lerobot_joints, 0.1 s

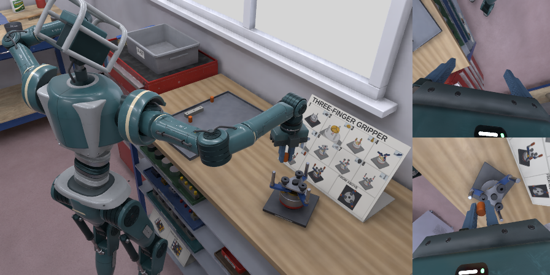R joints 65 115 -64 89 -80 94 -63, 218 -652 213, 0 1 -100, 64 -77 -1, 18. L joints 118 64 -88 124 -64 105 -91, 330 248 297, 0 0 -100, -42 91 0, 110. Torso joints 468. Base. Camera -762 -862 1023, 71 37 -60, 45 -89 -1
{"right_j1.pos": 65.5, "right_j2.pos": 114.8, "right_j3.pos": -64.0, "right_j4.pos": 89.0, "right_j5.pos": -79.7, "right_j6.pos": 93.8, "right_j7.pos": -62.6, "right_grip.pos": 17, "left_j1.pos": 118.1, "left_j2.pos": 63.7, "left_j3.pos": -87.8, "left_j4.pos": 123.6, "left_j5.pos": -63.9, "left_j6.pos": 105.2, "left_j7.pos": -91.3, "left_grip.pos": 100, "t1.pos": 468.2, "forward.pos": 0.0, "left.pos": 0.0, "turn_left.pos": 0.0}

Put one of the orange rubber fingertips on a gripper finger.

{"right_j1.pos": 64.3, "right_j2.pos": 113.8, "right_j3.pos": -64.7, "right_j4.pos": 79.1, "right_j5.pos": -80.4, "right_j6.pos": 93.4, "right_j7.pos": -71.6, "right_grip.pos": 13, "left_j1.pos": 118.1, "left_j2.pos": 63.7, "left_j3.pos": -87.8, "left_j4.pos": 123.6, "left_j5.pos": -64.0, "left_j6.pos": 105.2, "left_j7.pos": -91.3, "left_grip.pos": 100, "t1.pos": 468.2, "forward.pos": 0.1, "left.pos": 0.1, "turn_left.pos": 0.0}
